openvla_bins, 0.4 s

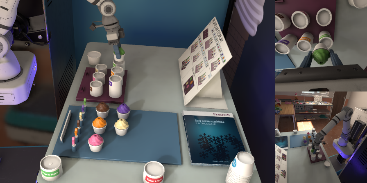R -86 -179 1476, 20 81 55, 4 -57 82, 53. Camera 853, 6 -82 -57

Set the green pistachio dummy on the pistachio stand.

127 128 143 128 128 128 112
